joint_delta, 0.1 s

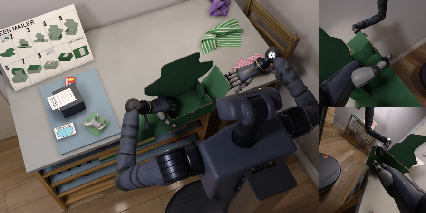R joints 16 46 -9 98 96 -91 -71, 435 -267 854, 1 21 -98, -1 98 21, 29, tips 55 104 74, 27 143 97, 5 152 103, -18 145 97, -40 123 85. L joints 18 30 -24 100 83 -77 -60, 441 97 806, -1 -30 -95, -4 95 -30, 8, tips 100 -59 76, 21 -81 125, 6 -83 125, -13 -81 121, -33 -82 110. Torso joints 670. Base. Camera -342 435 2307, 48 -18 -86, -35 -94 0

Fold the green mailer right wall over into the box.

R522486484508491503527501t500500500i500500500m499502497r500500500l500501500 L510494485474487489514492t490488503m501512499r500500500l500500500 T499 B500500500
